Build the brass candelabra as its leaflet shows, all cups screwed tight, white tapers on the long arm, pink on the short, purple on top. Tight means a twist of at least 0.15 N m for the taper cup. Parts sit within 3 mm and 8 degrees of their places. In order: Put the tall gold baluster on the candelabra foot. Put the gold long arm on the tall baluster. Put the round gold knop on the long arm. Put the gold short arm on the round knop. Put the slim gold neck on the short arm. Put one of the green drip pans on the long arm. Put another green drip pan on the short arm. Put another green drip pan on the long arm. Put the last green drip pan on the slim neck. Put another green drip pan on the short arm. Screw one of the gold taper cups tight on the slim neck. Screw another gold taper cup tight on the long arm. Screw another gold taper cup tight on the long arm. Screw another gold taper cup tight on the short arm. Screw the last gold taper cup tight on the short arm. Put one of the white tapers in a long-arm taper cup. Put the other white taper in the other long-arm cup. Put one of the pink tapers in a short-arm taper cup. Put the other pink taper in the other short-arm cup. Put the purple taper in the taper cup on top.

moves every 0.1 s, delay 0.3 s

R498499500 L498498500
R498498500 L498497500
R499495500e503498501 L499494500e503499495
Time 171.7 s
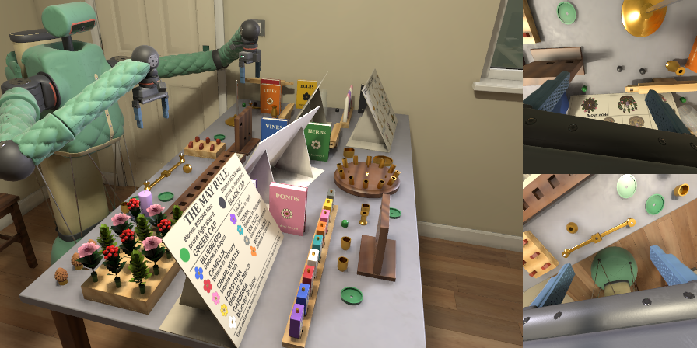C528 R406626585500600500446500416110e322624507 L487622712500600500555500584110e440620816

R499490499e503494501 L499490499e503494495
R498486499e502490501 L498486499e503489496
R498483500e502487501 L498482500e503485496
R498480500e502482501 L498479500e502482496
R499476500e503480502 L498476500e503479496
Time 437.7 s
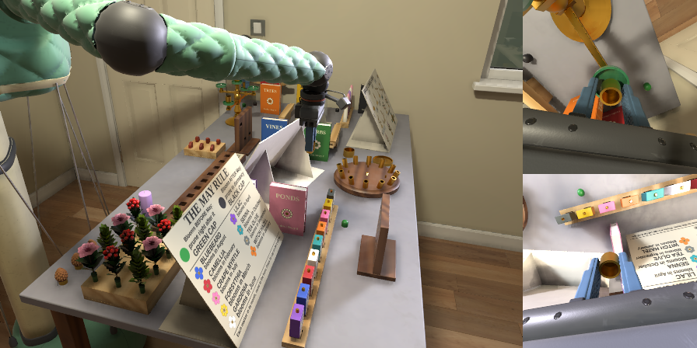C528 R534615507500600500472500404027e444526422 L479647775500600500435500576035e363575723

L498499499500442500500
L498499501500442500500
L498499500500441499500
L499498500500441499500e518499488
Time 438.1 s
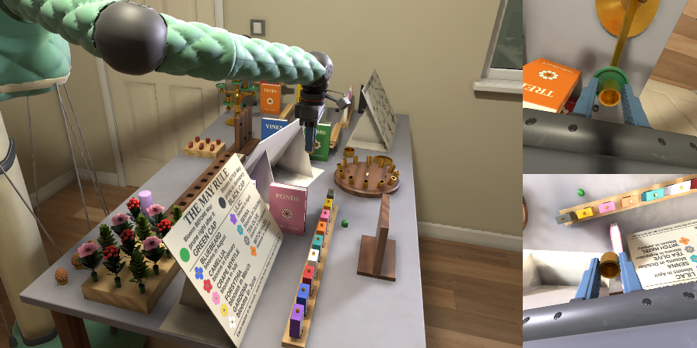C528 R534615507500600500472500404027e444526422 L479647774500600501400500503035e364578720

L498499500500439500500
L498499501500439500500
L499500499500441499500
L499499500500443499500e517498489
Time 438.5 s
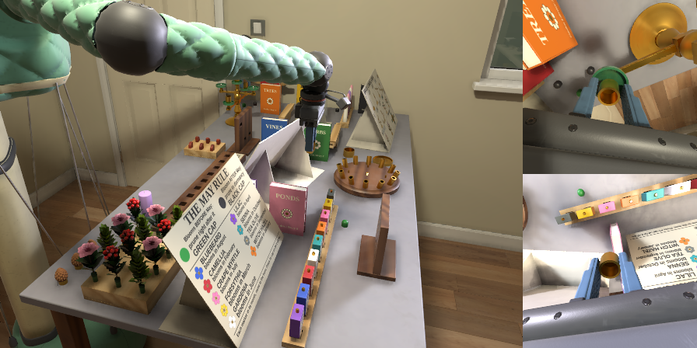C528 R534615507500600500472500404027e444526422 L479647775500600500433500426035e365581717

L498499499500463500500
L498499500500484500500
hold
hold
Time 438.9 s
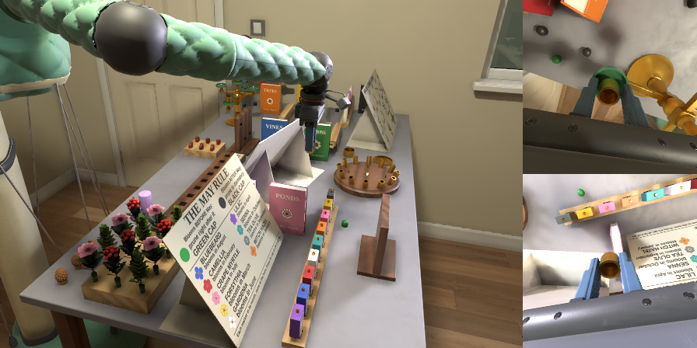C528 R534615507500600500472500404027e444526422 L479647775500600500501500400035e366584714

L498498500500524500483
L498498500500548500500
L498498501500560500500
L498498499500559500500
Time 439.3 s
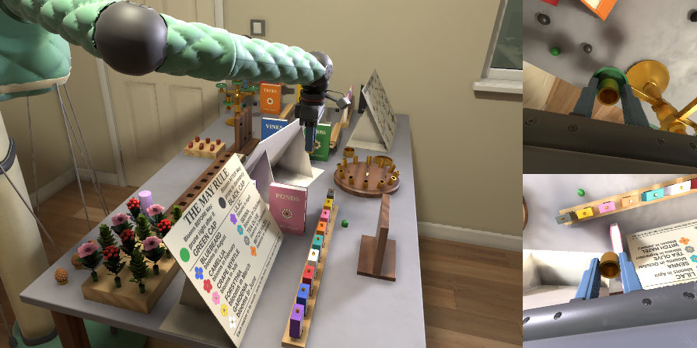C528 R534615507500600500472500404027e444526422 L479648775500600500501500400035e366584714

L498498499500560500500e510484505
L497498499500560500500
L498498499500559500500
L498498499500560500500
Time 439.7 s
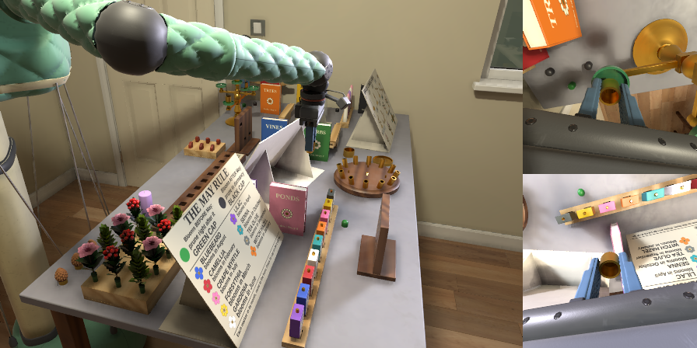C528 R534615507500600500472500404027e444526422 L479647775500600500419500441026e365580718

L498498499500560500500
L498499499500560500500
L498499499500558500500e513486500
L498498499500558500500
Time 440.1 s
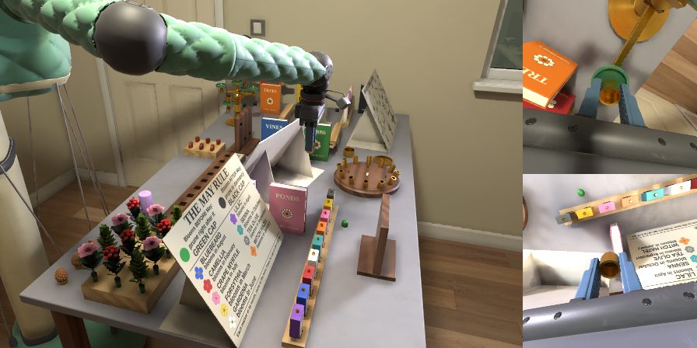C528 R534615507500600500472500404027e444526421 L479647775500600500403500523026e363578721

L498498499500557500500
L498498499500556500500
L498498499500556500500
L498498499500556500500
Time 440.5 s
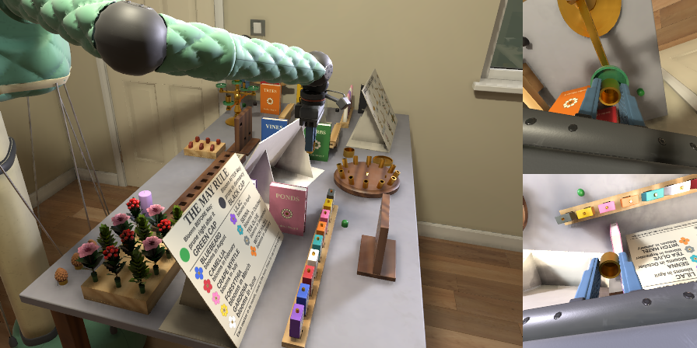C528 R534615507500600500472500404027e444526421 L479648775500600500453500588026e362574724

L498498499500557500500e515488496
L498498499501556500500
L498498499501558500500
L499498499500556500500
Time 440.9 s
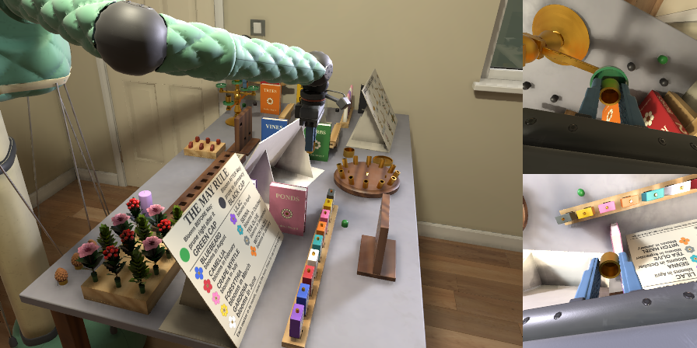C528 R534615507500600500472500404027e444526421 L479648775500600500521500598026e362573725

L499498499500557500500
L499498499500557500500
L499498499500556500500e517490494
L499498499500557500500
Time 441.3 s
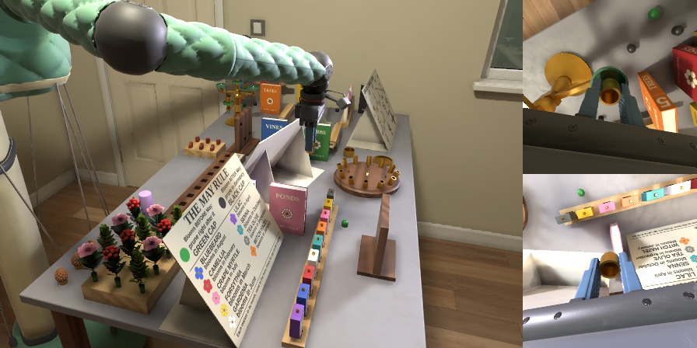C528 R534615507500600500472500404027e444526421 L479648775500600500586500551026e362570727

L499498499500558500500
L499498499500557500500
L499498499500550500500
L499498499500530500500
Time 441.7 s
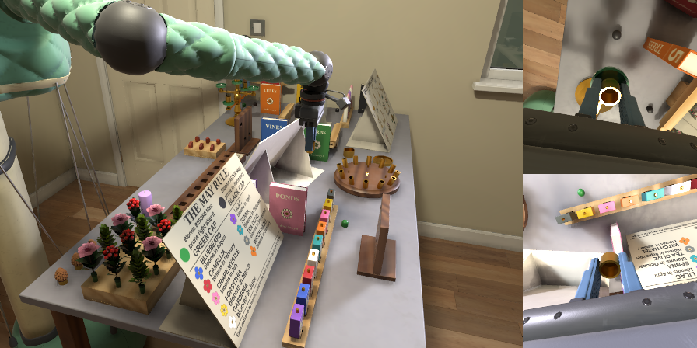C528 R534615507500600500472500404027e444526422 L479648775500600500593500462026e362567729

hold
hold
L499498499500477500514
L499498499500453499509e516501490
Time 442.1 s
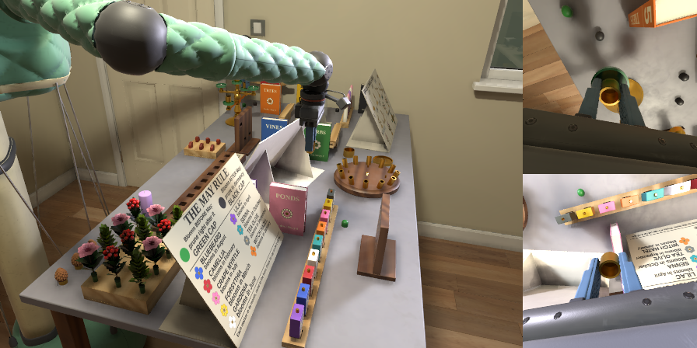C528 R534615507500600500472500404027e444526421 L479648775500600500565500424026e362566729

L499498499500442499500
L499498499500440500500
L498499499500441500500
L498499500500441500500
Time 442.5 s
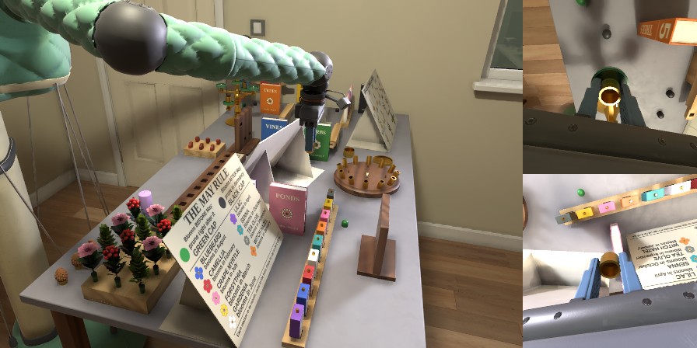C528 R534615507500600500472500404027e444526421 L479647775501600500594499467035e362566729

L497499501500442500500
L497499501500441500500e517501488
L498499500500442500500
L498498500500443499500
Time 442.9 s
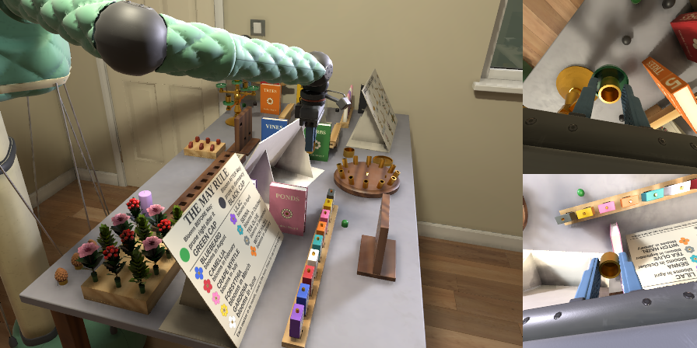C528 R534615507500600500472500404027e444526421 L479647775500600500592500539035e362569728

L498499498500442499500
L498499499500441500500
L499499500499441500500e519500487
L498499501499442499500
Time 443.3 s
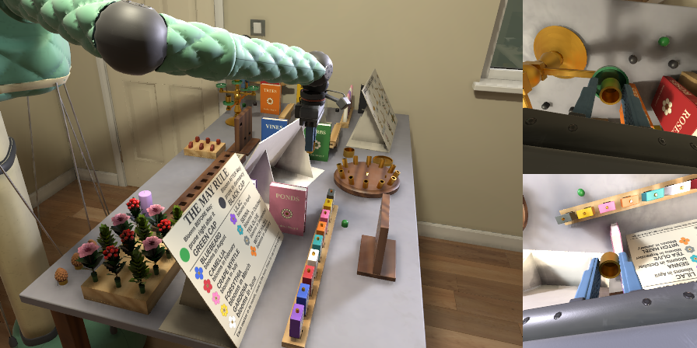C528 R534615507500600500472500404027e444526422 L479647775501600501533499594035e362571726

L498498501500442499500
L498499499500447500500
L499499499500465500500
hold
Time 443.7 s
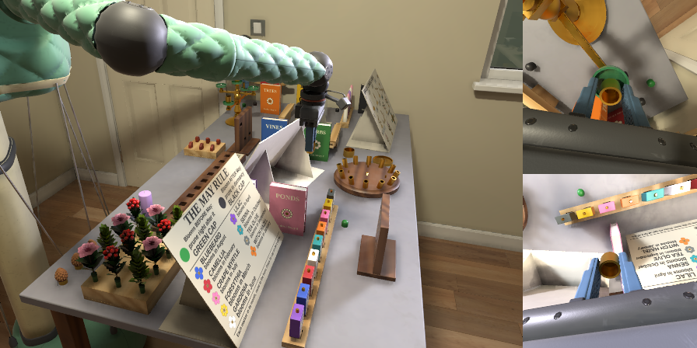C528 R534615507500600500472500404027e444526422 L479647775501600500443500582035e362575724

hold
L497499501500500500500
L498499501500504500482
L498498501500524500500
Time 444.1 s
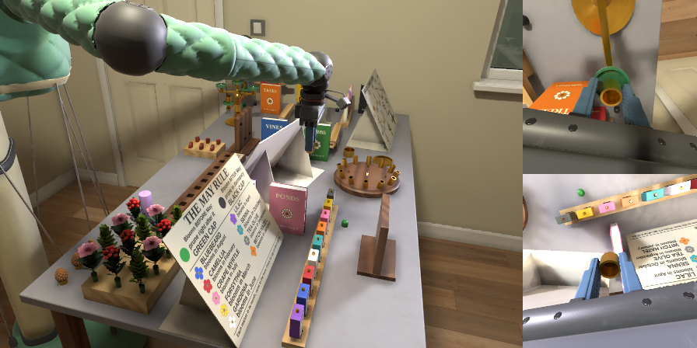C528 R534615507500600500472500404027e444526422 L479647774500600501421500561035e363576722

L498498500500546500500
L498498500500556500500e514486499
L499498500500558500500
L499498500500558500500
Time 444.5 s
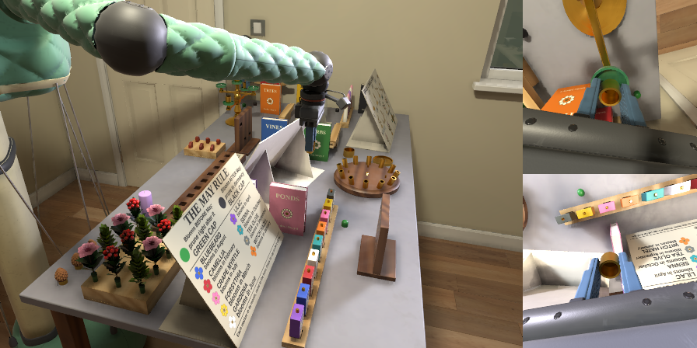C528 R534615507500600500472500404027e444526422 L479648775500600501436500577027e363576723

L499498499500556500500
L499498499500545500500
L498499499500482500500
hold
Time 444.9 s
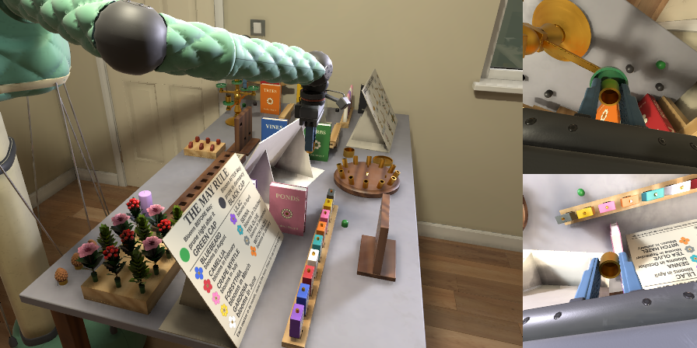C528 R534615507500600500472500404027e444526422 L479648775500600500512500599028e362572725

hold
hold
hold
L498499499500515500500
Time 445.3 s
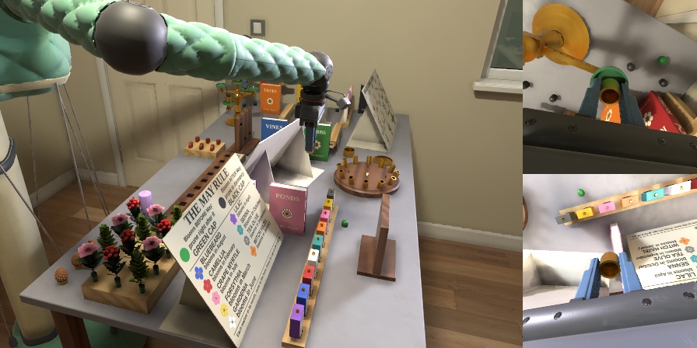C528 R534615507500600500472500404027e444526422 L479648775500600500507500600026e362572725

L497499499500532500500
L498499499500539500500
L498499499500538500500
L498499499500533500500
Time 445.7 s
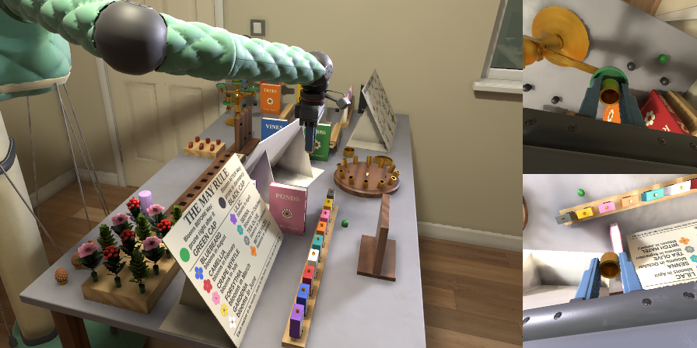C528 R534615507500600500472500404027e444526421 L479648775500600500521500598026e362572725

L499498499500526500514e515491494
L499498498500515499510
hold
hold
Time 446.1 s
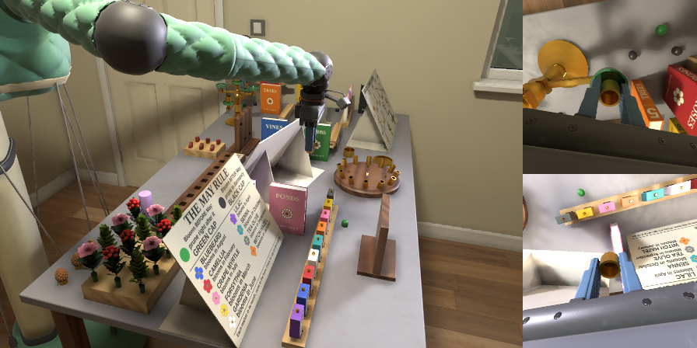C528 R534615507500600500472500404027e444526422 L479648775500600500567500574027e362570726

hold
hold
hold
hold
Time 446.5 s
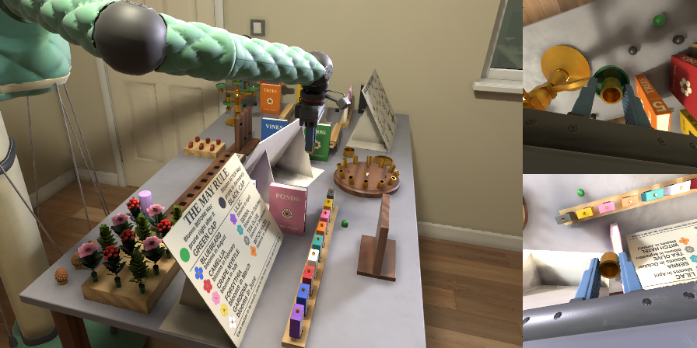C528 R534615507500600500472500404027e444526421 L479647775501600500571499570037e362570727

hold
L498487499500501500500
L498472498501502501500
L497457492501505501500
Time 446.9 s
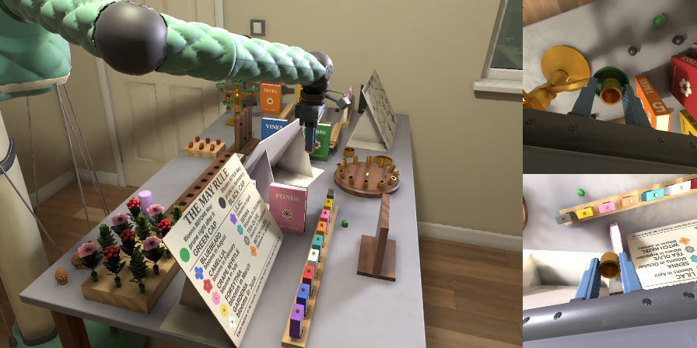C528 R534615507500600500472500404027e444526422 L479648775501600500571499570037e362570727

L496450482501507501500
L495451468501509501500
L495455456501511502500
L494465446501512502500e498497503
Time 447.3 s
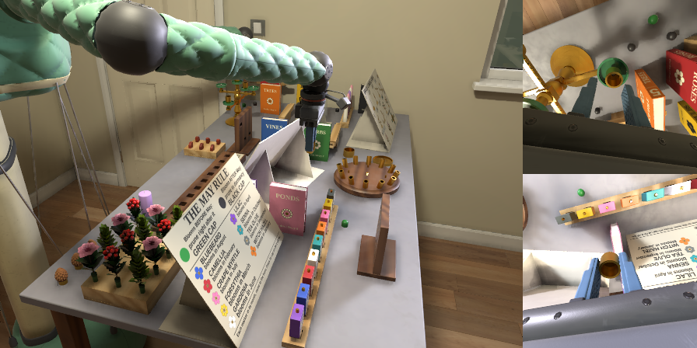C528 R534615507500600500472500404027e444526421 L478633771500600502576499565037e357567732

L494472440502513502500e500499501
L493481436502513502500e502503497
L493487433502514502500
L493492433502514502500
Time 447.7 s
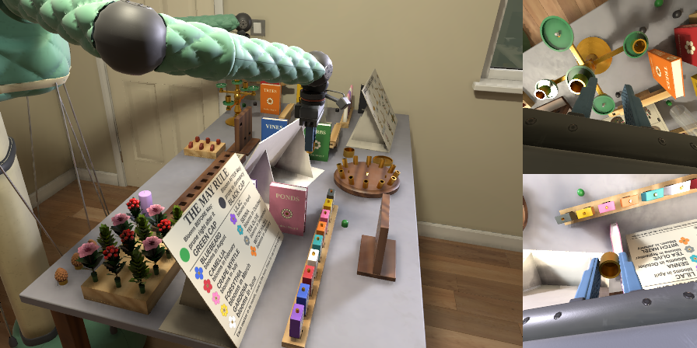C528 R534615507500600500472500404027e444526422 L476617750498600506586499552037e350565736

L494494433502515501500
L493497431502516501500
L492498430502516502500
L493499431503516502500
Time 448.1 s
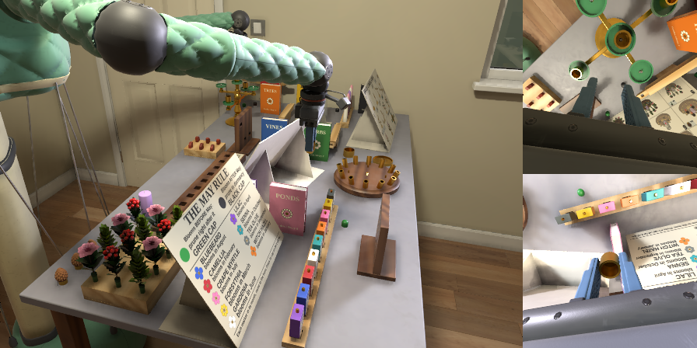C528 R534615507500600500472500404027e444526422 L474613723498599510594499534037e349568735

L494499433503516501507
L494499431503517500500
L494499435503517500500
L495499433503518500500
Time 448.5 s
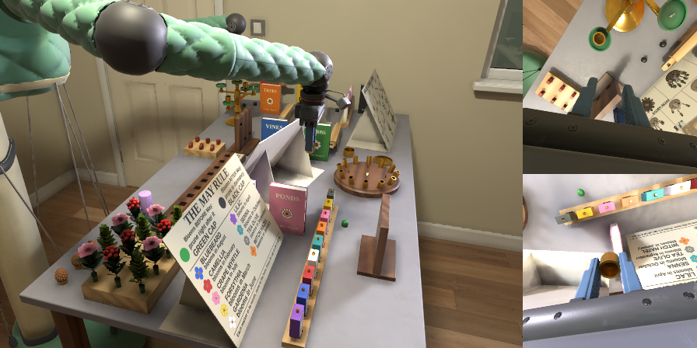C528 R534615507500600500472500404027e444526422 L472613694499599515599500510037e354572730

L495499434503517500500
L495499436504517500500e530502479
L495499436504518500500e535488484
L494499434503518499500e536486482
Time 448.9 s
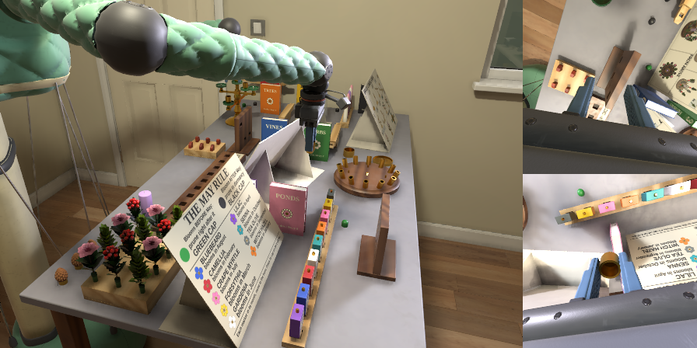C528 R534615507500600500472500404027e444526422 L470613670503598520599499489044e360574726

L494498434503518499500e535494476
L494499433503518498500
L495498433503518498500
L494498433503518498500
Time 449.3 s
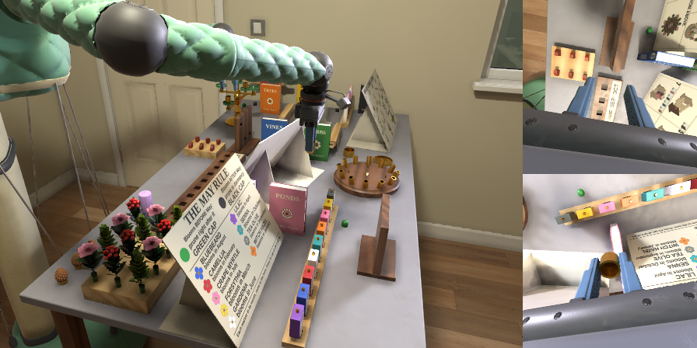C528 R535615507500600500472500404027e444526422 L468613639510597524592500461044e375571717

L494498434503518498500
L496498433503518498500
L497498432502517497500
L497497433502517497500
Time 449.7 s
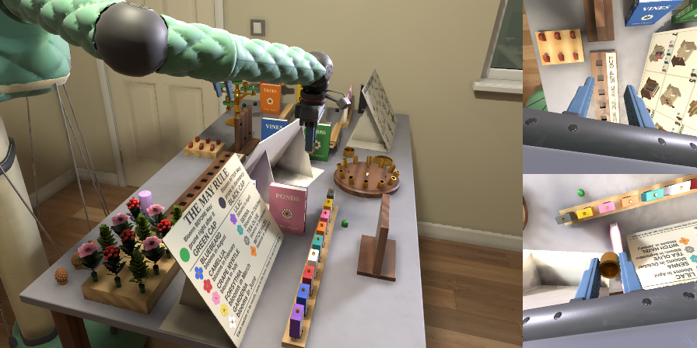C528 R534615507500600500472500404027e444526422 L466613611519595525579500438044e388572703

L495498433502517497500
L494499434502516497500
L494502435501516497500
L494505436501516497500
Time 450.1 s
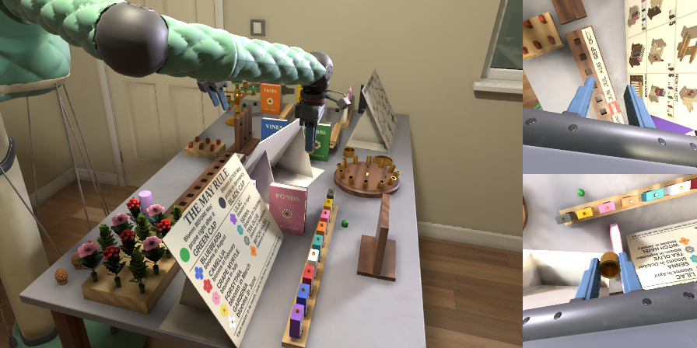C528 R534615507500600500472500404027e444526422 L465613582529593523561501421044e401571686

L494508434501516497500
L495514434501515497500
L496520436501515497500
L494528439500515497500
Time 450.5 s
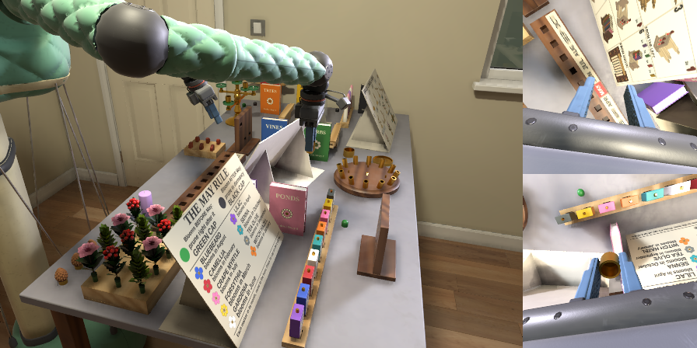C528 R534615507500600500472500404027e444526422 L463615554537591517541501409044e410571666

L493534445500514497500e498521454
L494543453500513497500e492527459
L495549460500512497500
L497553470499511497500
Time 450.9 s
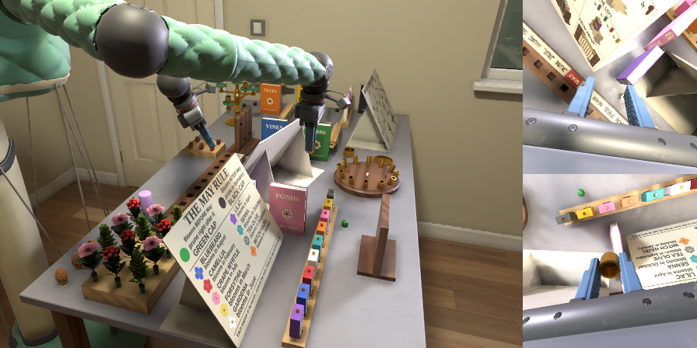C528 R534615507500600500472500404027e444526422 L462625531543589511523501403044e414572651

L499554478499510497500
L499549488499509498500
L499540495499507498500
L499529499500505499500
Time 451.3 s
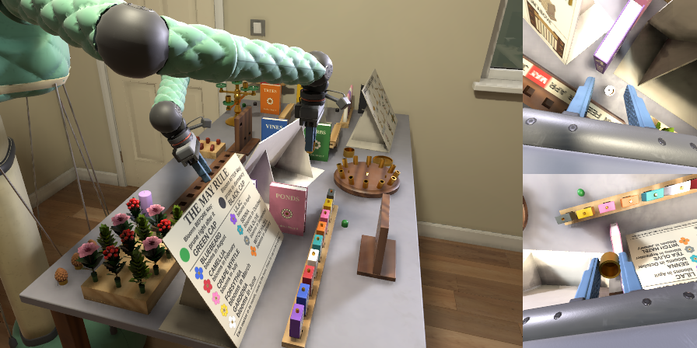C528 R534615507500600500472500404027e444526422 L461646515548588504507501400044e411581637

L499520500
L499510500
L499503501499501500500
hold
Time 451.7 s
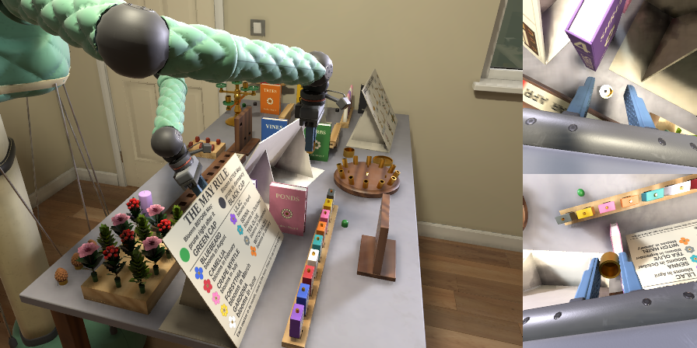C528 R534615507500600500472500404027e444526422 L461661512550587500498501400044e408586634

L499498501
hold
hold
L497510501
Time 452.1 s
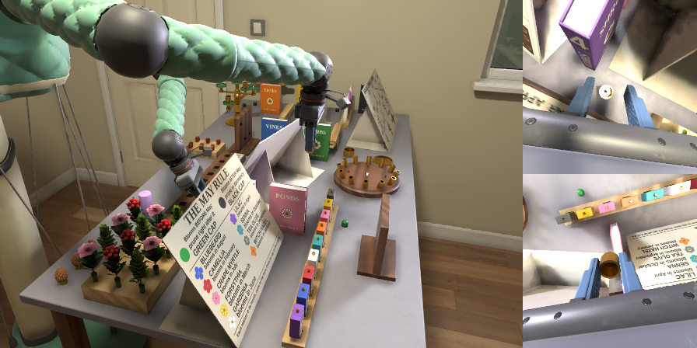C528 R534615507500600500472500404027e444526422 L461663512550587498497500400044e407587634

L496522500
L496530500
L497530499500500499500
L498527500
L499521500
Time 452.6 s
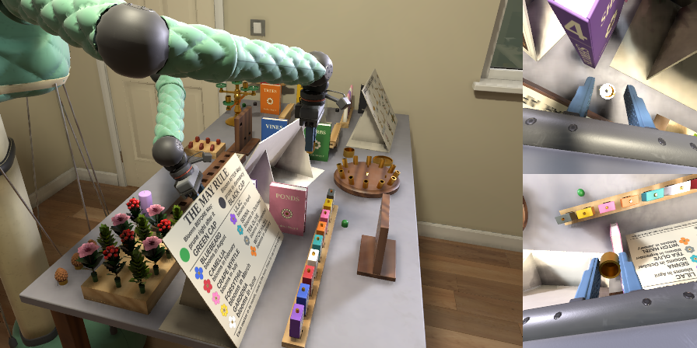C528 R534615507500600500472500404027e444526422 L461671512550587499497500400044e405591632

L499514500
L498508500
hold
hold
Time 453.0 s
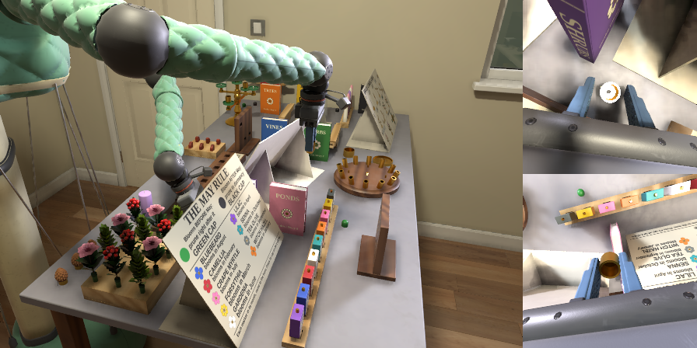C528 R534615507500600500472500404027e444526422 L461681512550587499497500400044e402594629

L499498500500500500473
hold
hold
hold
hold
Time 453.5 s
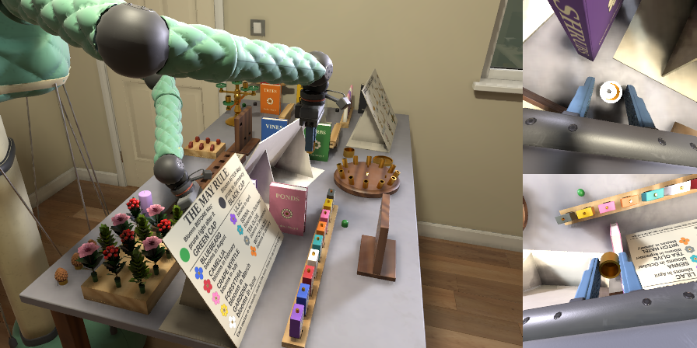C528 R534615507500600500472500404027e444526422 L461682512550587499497500400044e402595629

hold
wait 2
L499486501
L499472501
L499456502500498500500
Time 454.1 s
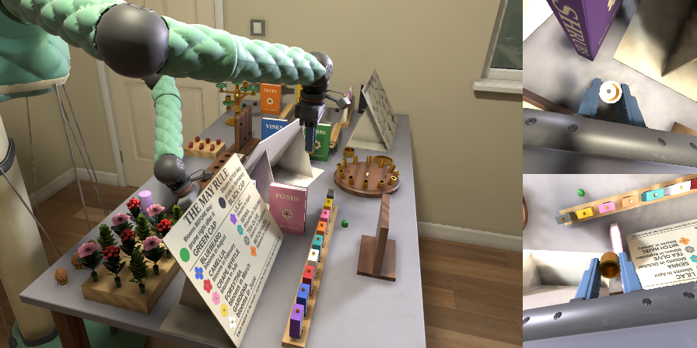C528 R534615507500600500472500404027e444526422 L461682512550587499497500400027e402595629

L498447504500496500500
L499438509500493500500
L500435514500492500500
L501436520500491500500
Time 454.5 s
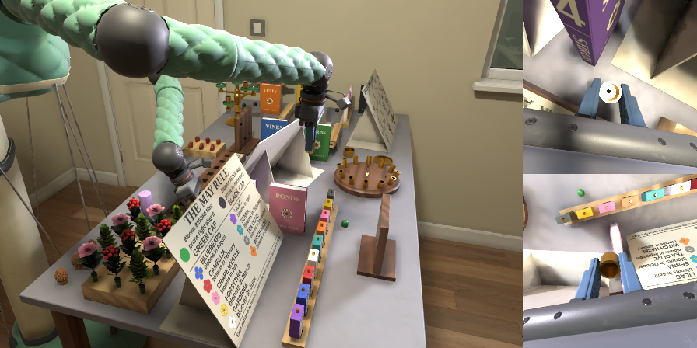C528 R534615507500600500472500404027e444526422 L461670512550587499499500400027e404591632

L502439526500490500500
L503443535500489500500
L504449544501489500500
L505457552501488500500
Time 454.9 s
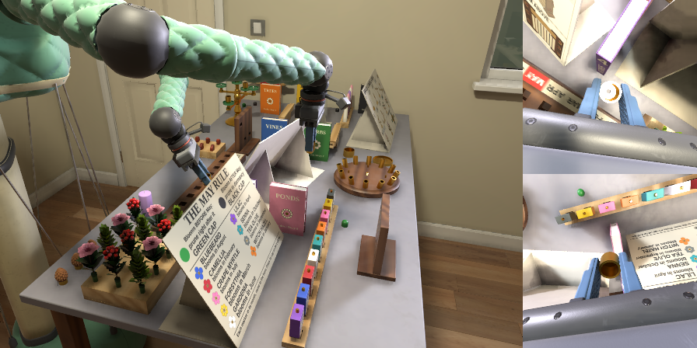C528 R534615507500600500472500404027e444526422 L461644519550587505510500400027e409584639

L507465558501487500500
L508475561500487500500
L509480563500487500500
L509487566501487500500
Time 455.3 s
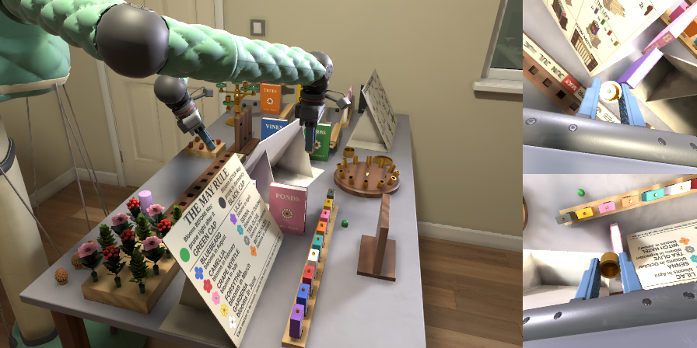C528 R534615507500600500472500404027e444526422 L464624538548587513526500403027e411576652

L508493565501487500500
L508497569500486500500
L507498568500486500500
L508500571500485500500
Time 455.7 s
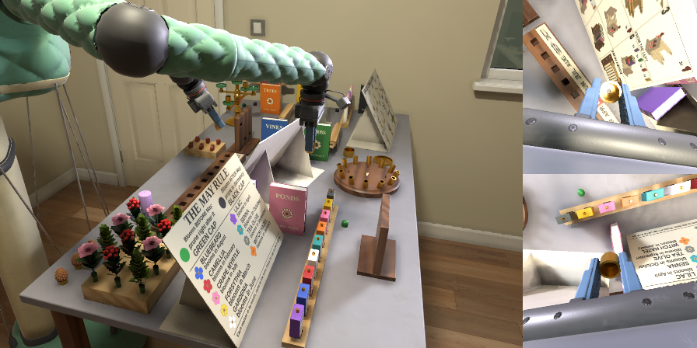C528 R534615507500600500472500404027e444526422 L468617567545587523545500411027e406573675

L508501569500486500500
L508503568500486500500
L507504567501486500500
L506504565501486500500
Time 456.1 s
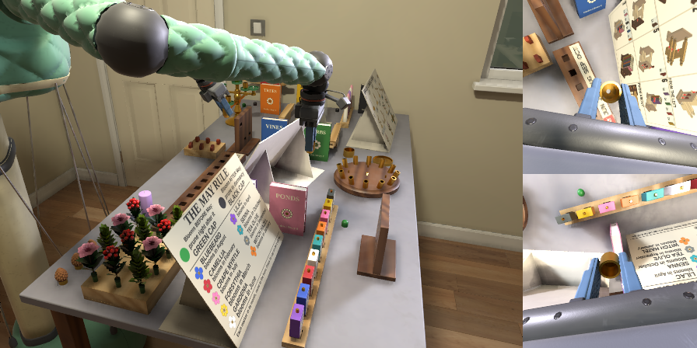C528 R534615507500600500472500404027e444526422 L472618595539587531562500422027e396572693

L505503563500486500500
L506503564500486500500
L507502567500486499500
L506502567500486499500
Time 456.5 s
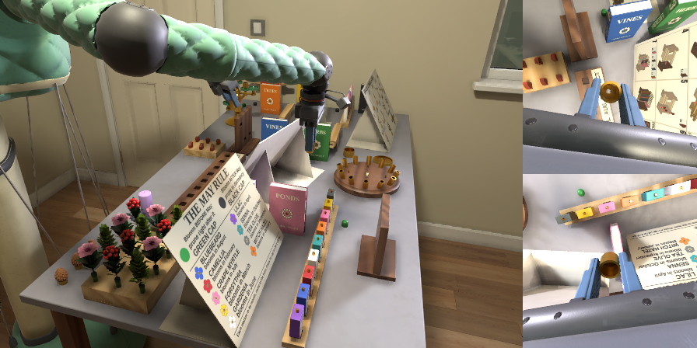C528 R534615507500600500472500404027e444526422 L476620623532587538577500436027e386571706

L505502567500487500500
L507503567501487500500
L509504569501487500500
L507504566500488500500
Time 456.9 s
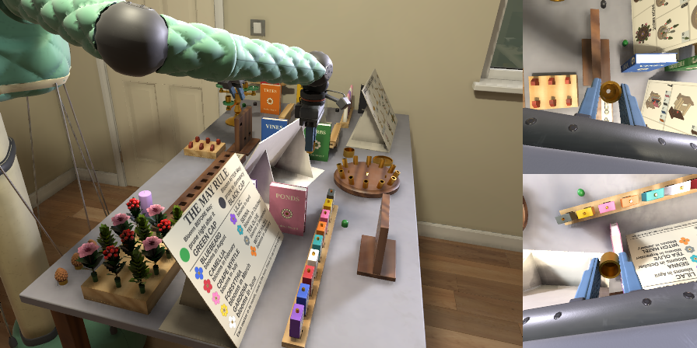C528 R534615507500600500472500404027e444526422 L479622650524587543588500452027e377569717

L506504569500488500500
L505503567500488499500
L505502568500488499500
L507501566500489499500
